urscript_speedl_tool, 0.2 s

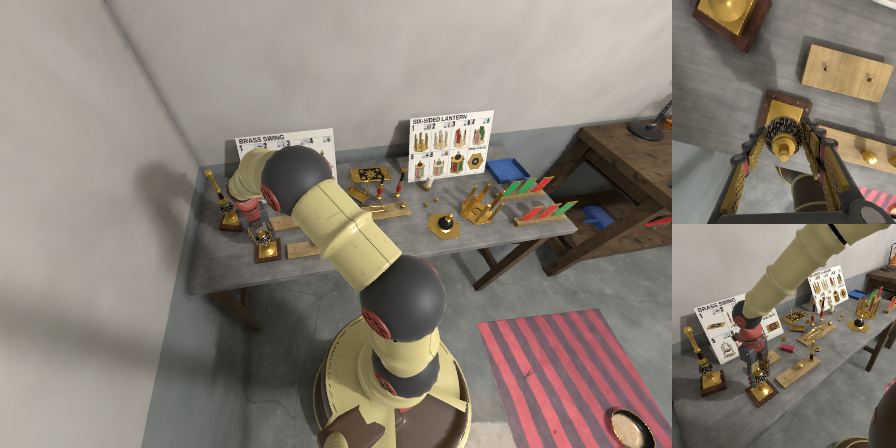R -276 818 519, 0 100 1, 87 -1 49, 55. Camera 916, 0 81 58, 100 -1 0

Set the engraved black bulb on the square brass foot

speedl(in_tool([0.002, -0.008, 0.009, 0.00, -0.01, -0.22]), a=5)
rq_move(168)
